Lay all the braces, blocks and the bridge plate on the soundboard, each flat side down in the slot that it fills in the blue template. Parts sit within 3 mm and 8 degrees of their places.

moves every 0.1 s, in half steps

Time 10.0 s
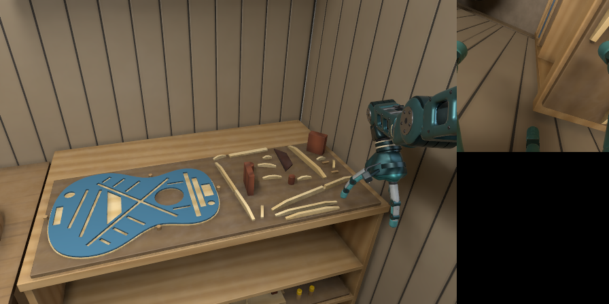C531 R602648430500600500485500599148t500416653i573542653m427542653e592567386

hold
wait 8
R499500503
R500496516507492501500t500506500i495497500m505497500
R500488530514480504500t500512500i490494500m510494500
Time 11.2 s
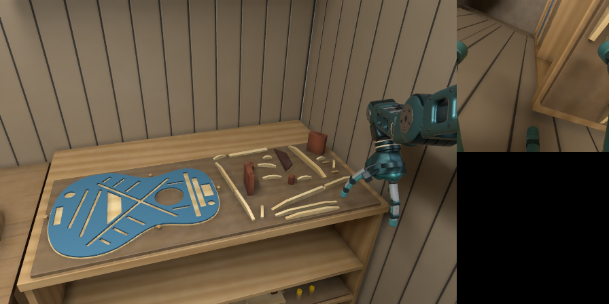C531 R602648431500600502483498599148t500417653i571541653m429541653e592567386

R492482523506454510500t500511500i490494500m510494500
R483474510496430514500t500509500i491495500m509495500
R473466506492416514500t500506500i491495500m509495500
R471460505490410515500t500505500i491495500m509495500
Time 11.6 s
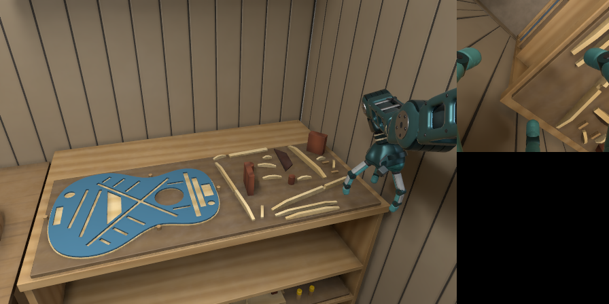C531 R599644434491600501447494585122t500430653i560535653m440535653e589569385

R466454505492408514500t500505500i491495500m509495500
R464452502495408512500t500507500i491495500m509495500
R461448496500408509500t500508500i490494500m510494500
R460444495504408507500t500508500i490494500m510494500
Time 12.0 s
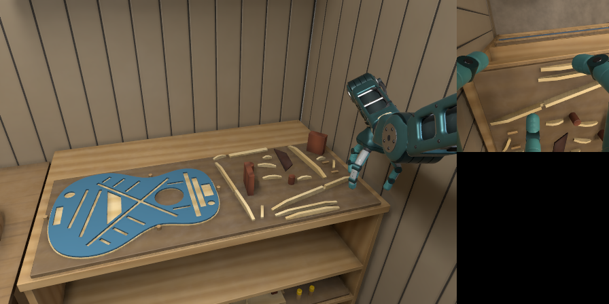C531 R591632435486598487403489524097t500439653i547527653m453527653e583574381

R459446493508408502500t500508500i490494498m510494498
R458448491512412498500t500508500i490494493m510494493
R460452490518420495500t500508500i490494488m510494488
R465458490521432493500t500510498i489494486m511494486
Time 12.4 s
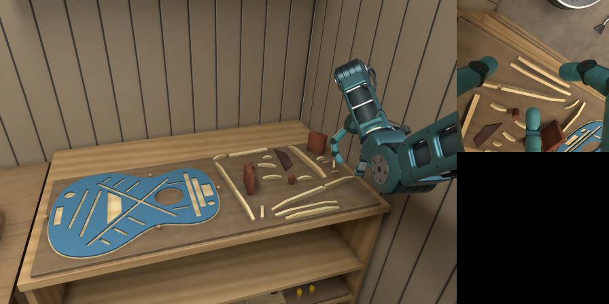C531 R582620434496599489409492459068t500449653i533519646m467519646e576584371

R475474491519454494500t500512492i490494490m510494490
R483492494514474497500t500512488i491495495m509495495
R492500498507488501500t500512487i492496499m508496499
Rt500511491i496497500m504497500
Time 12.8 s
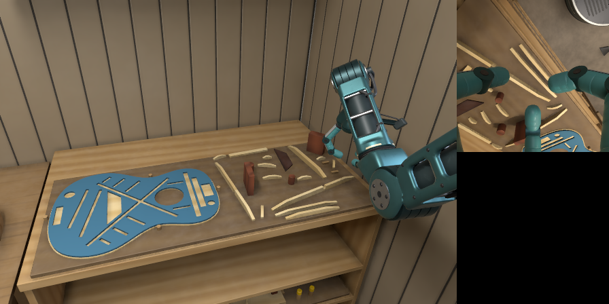C531 R578617432500600500422500438040t500465641i522513636m478513636e575589363

Rt500509495i497498500m503498500
Rt500506499
Rt500505500
Rt500499501
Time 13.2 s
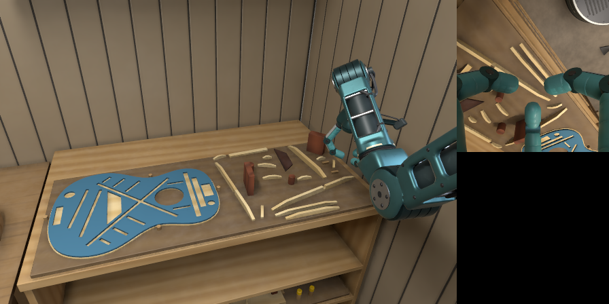C531 R578617433500600500422500438029t500475637i519511636m481511636e575589364

Rt500503500 B501500502
B504500512
B508500528
R497502502 B513501545
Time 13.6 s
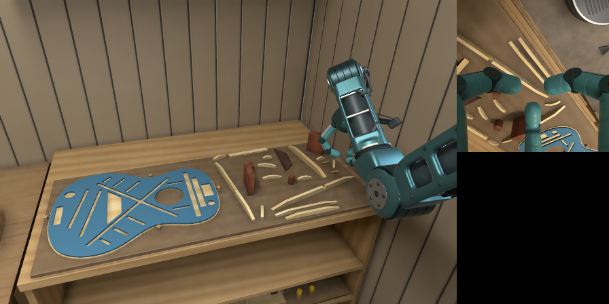C531 R573617433500600500424500435027t500478637i519511636m481511636e572589365

B517501558
B520501564
R496500500 B520501566
B518501562
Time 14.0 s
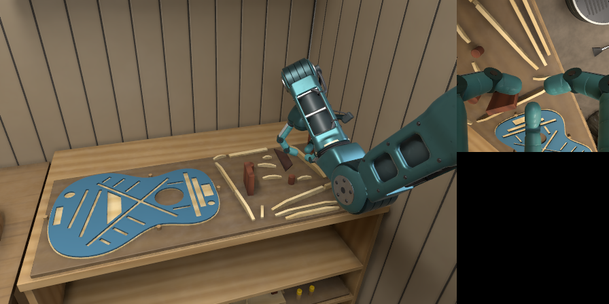C531 R549617437500600500435500424027t500478637i519511636m481511636e558589369

B516501553
R503498498 B512501539
B507500522
B505500505
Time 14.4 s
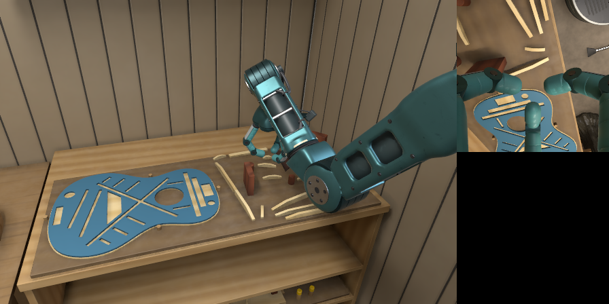C531 R527617436500600500448500415027t500478637i519511636m481511636e548589370

R506498499 B512500491
B526500480
B541499471
R494508515 B551498464
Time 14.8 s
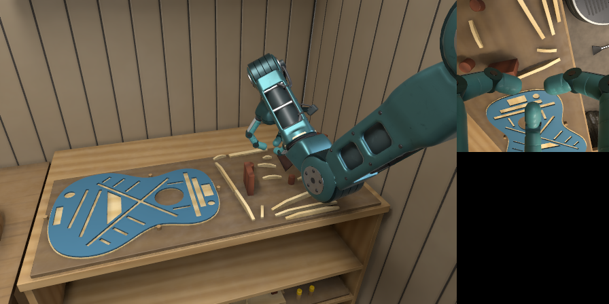C531 R530616446500600501443500418027t500478637i519511636m481511636e546589381

B557498461
B558498462
B555498464
B548499467
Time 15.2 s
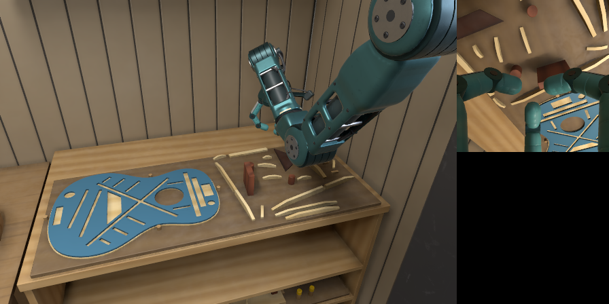C531 R535617476500600500434500425027t500478637i519511636m481511636e544589407

B537499475
B524500484
R499498494 B509500494
hold
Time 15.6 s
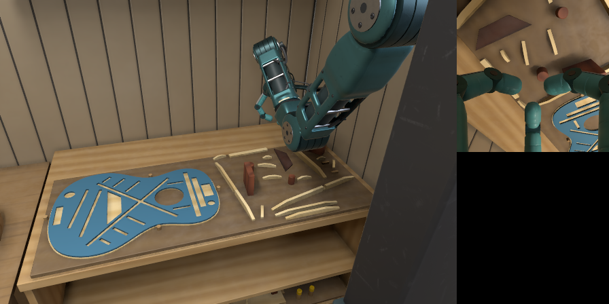C531 R539617489500600499430499428027t500478637i519511636m481511636e544589419

hold
hold
hold
hold
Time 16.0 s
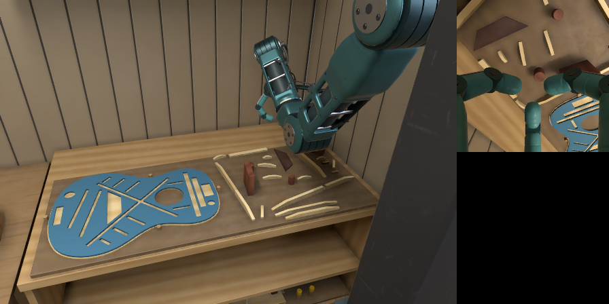C531 R539617486500600500430500428027t500478637i519511636m481511636e544589418

R513516499
R531530485
R546548477500502500500
R557564475
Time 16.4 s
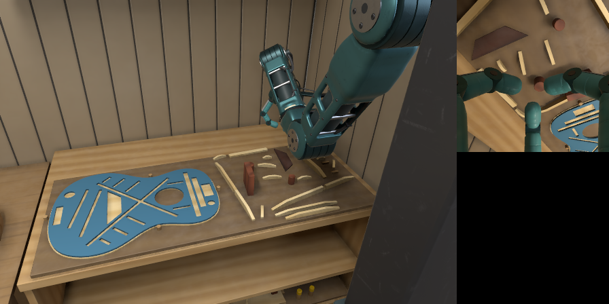C531 R544623485500600500430500429027t500478637i519511636m481511636e548592414

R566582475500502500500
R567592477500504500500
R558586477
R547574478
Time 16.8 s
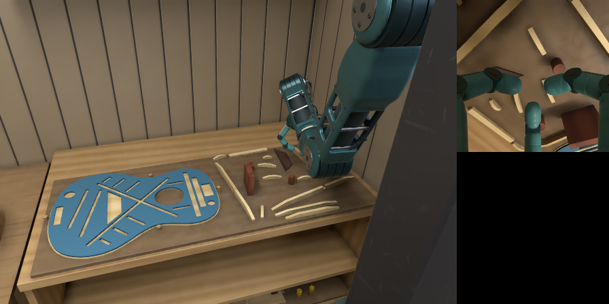C531 R557640480500600499429499430027t500478637i519511636m481511636e554597403

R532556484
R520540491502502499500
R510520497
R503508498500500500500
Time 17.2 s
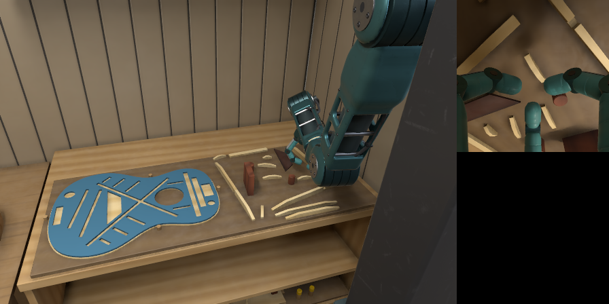C531 R563651477500600500428500431027t500478637i519511636m481511636e556599399

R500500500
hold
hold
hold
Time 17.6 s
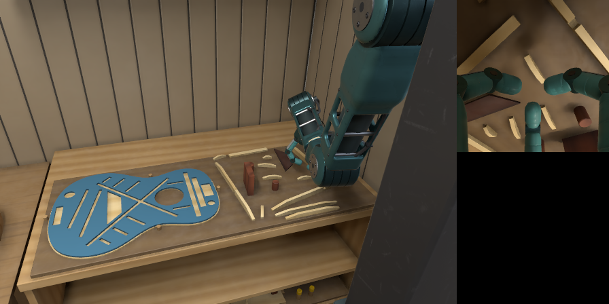C531 R564651477500600500428500430027t500478637i519511636m481511636e556599399

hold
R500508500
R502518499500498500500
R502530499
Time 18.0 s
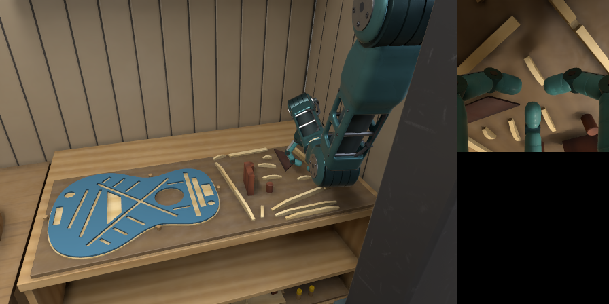C531 R564653477500600499429500430027t500478637i519511636m481511636e556599399

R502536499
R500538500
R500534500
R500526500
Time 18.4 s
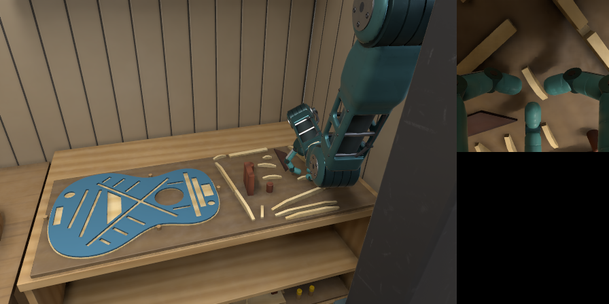C531 R564661477500600499429499430027t500478637i519511636m481511636e556599399

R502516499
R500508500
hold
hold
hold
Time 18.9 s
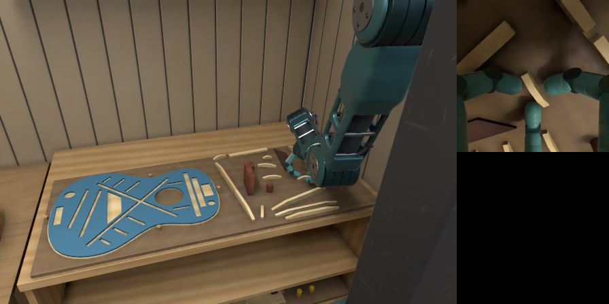C531 R564663477500600500429500430027t500478637i519511636m481511636e556599399

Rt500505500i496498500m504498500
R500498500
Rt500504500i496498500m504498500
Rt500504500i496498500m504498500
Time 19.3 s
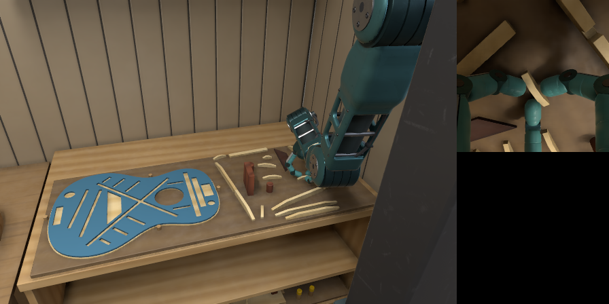C531 R564663477500600500429500430018t500483637i515509636m485509636e556599399

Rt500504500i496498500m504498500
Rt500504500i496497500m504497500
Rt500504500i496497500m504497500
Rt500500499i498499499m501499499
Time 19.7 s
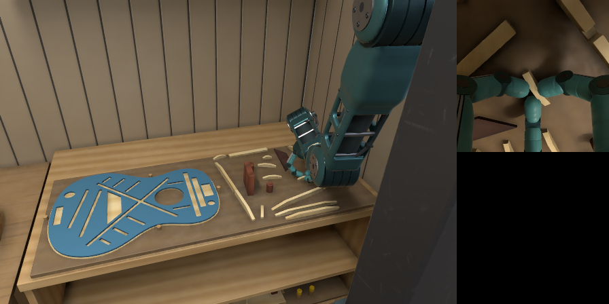C531 R564663477500600500429500430011t500486637i513507637m488507637e556599399

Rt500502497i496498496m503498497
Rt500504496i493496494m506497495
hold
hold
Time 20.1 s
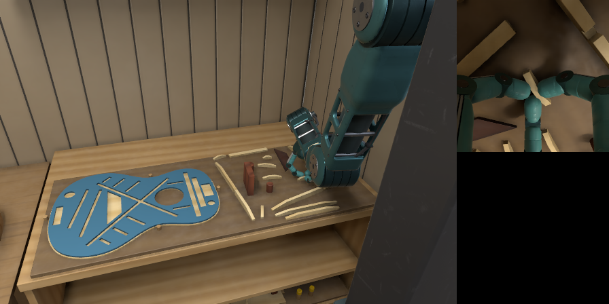C531 R564663477500600500429500430009t500488635i513507636m489506636e556599399

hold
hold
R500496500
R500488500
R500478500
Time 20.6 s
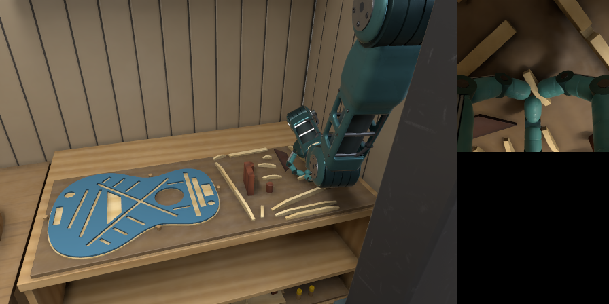C531 R564661477500600500429500430009t500488635i513507636m490506636e556599399

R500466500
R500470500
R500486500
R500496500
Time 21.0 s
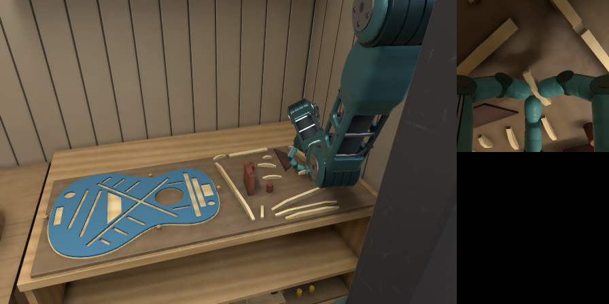C531 R564656477500600500429500430009t500488635i513507636m490506636e556599399

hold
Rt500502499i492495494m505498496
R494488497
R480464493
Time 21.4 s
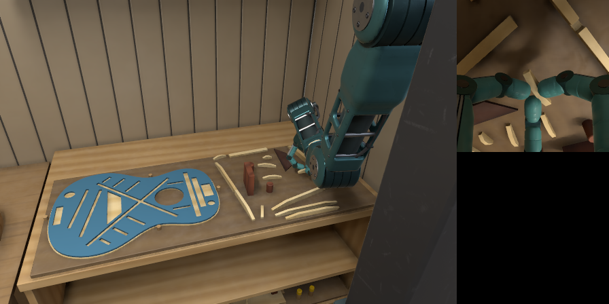C531 R563654476500600500429500430009t500488635i513507636m490506636e556599398

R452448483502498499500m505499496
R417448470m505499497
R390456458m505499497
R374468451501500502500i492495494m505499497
